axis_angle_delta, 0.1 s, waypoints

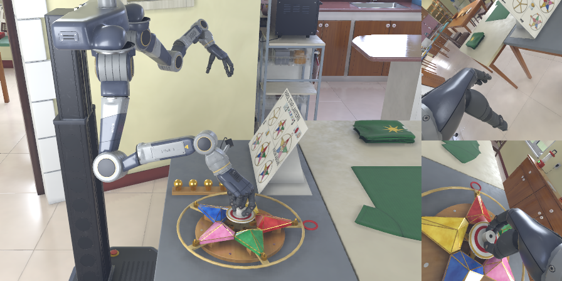R 463 -373 870, 0 0 -100, 87 -50 0, 18, tips 15 29 124, 24 63 126, 6 62 125, -10 43 56, -22 42 51. L 420 631 999, -1 0 -100, -90 43 0, 96, tips 15 12 123, 21 -106 124, 4 -106 125, -13 -107 122, -28 -104 102. Base. Camera 352 -1539 1650, 1 90 -43, 100 -1 1

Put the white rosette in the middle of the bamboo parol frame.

right position: 0.0 -0.1 -2.4; rotation: 0.82 -0.57 0.00 0.9; gripper: 0.4; thumb: 0.1 0.8 -0.2; index: -0.2 -0.7 -0.2; middle: 0.0 -0.3 -0.1; ring: 0.0 0.0 0.0; little: 0.0 0.0 0.0
left position: 0.0 -0.1 0.0; rotation: -0.39 -0.60 0.70 0.3
base: 0.0 0.0 0.0
